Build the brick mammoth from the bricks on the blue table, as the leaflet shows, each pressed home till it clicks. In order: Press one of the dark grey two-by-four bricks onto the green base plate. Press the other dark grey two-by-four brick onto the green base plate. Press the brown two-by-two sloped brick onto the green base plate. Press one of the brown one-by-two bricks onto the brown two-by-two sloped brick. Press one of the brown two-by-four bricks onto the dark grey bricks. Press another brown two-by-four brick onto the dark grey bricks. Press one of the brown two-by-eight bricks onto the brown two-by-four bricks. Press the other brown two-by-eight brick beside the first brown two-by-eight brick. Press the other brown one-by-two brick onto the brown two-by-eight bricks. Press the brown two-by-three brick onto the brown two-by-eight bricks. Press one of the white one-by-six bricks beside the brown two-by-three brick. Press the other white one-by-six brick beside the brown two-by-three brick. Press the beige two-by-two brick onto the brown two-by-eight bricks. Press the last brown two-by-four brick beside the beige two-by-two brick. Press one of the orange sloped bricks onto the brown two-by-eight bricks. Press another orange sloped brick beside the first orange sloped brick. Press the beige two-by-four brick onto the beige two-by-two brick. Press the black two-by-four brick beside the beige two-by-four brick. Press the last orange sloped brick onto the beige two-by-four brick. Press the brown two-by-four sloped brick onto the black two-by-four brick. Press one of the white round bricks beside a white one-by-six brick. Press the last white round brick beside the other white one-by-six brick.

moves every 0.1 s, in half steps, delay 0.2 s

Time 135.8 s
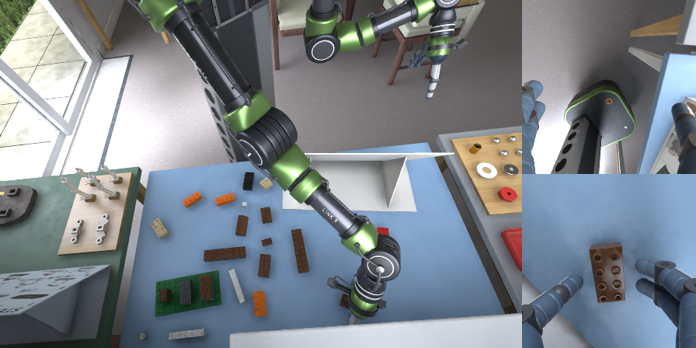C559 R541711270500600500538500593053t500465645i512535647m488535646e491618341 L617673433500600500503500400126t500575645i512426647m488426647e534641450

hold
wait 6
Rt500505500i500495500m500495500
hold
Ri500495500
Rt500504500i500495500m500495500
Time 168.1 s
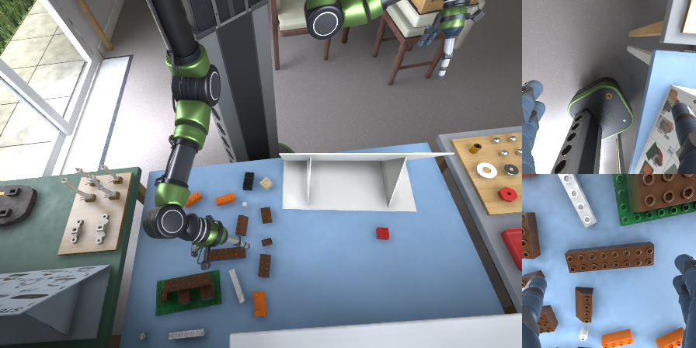C559 R451698307500600500400500495126t500425646i512574647m488574647e448620388 L617652433500600500503500400126t500575645i512426647m488426647e534620450

R498526504
hold
hold
hold
hold
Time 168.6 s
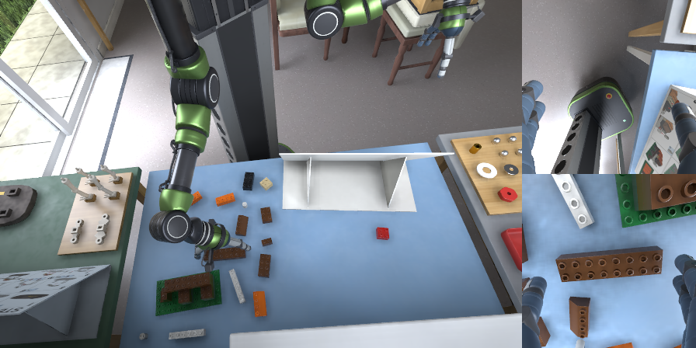C559 R451704307500600500400500494126t500425646i512574647m488574647e448620386 L617652433500600500503500400126t500575645i512426647m488426647e534620450

Rt500498499i500502499m500501499
Rt500491495i500509495m500509495
Rt500481488i500519489m500519489
Rt500476484i500524485m500525485
Rt500480486i500521486m500521486
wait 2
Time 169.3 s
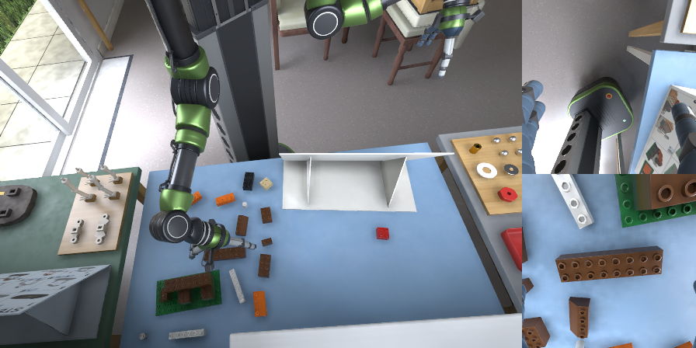C559 R451704307500600500400500494126t500409636i512590638m488590638e448620386 L617652433500600500503500400126t500575645i512426647m488426647e534620450

hold
hold
R500502502t500509506i500491505m500490505
R500506500t500513509i500487508m500487508
R500510500i500488508
R498512500502500498500t500508505i500489507m500489507
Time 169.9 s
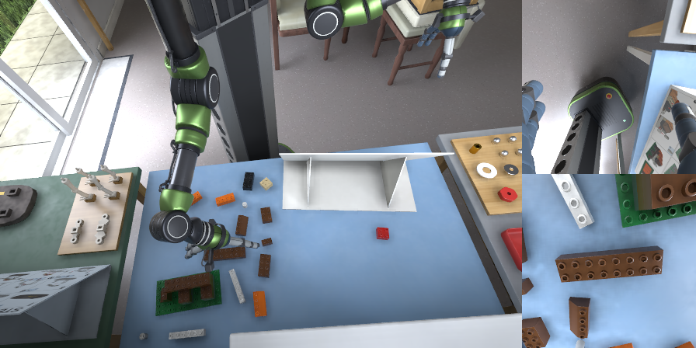C559 R451705307500600500400500494126t500401631i512598632m488597632e448620386 L617652433500600500503500400126t500575645i512426647m488426647e534620450

R498514500t500508505
R496514498i500493504m500494504
R498514500500500500500t500506504i500495504m500495504
R498512500t500505503i500496503m500495503
R498508502t500502501i500499501m500499501
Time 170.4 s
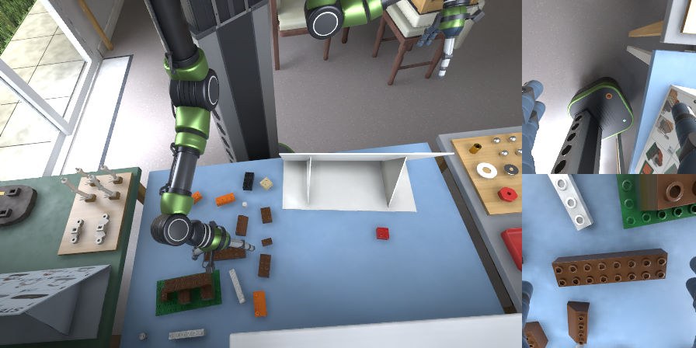C559 R451707307501600501400501494126t500415639i512584640m488584640e448620384 L617652433500600500503500400126t500575645i512426647m488426647e534620450

Rt500507503i500494502m500494502
Rt500502501i500498501m500498501
Rt500503502i500495502m500495502
Rt500509504i500491504m500492504
Rt500517506i500485505m500486505
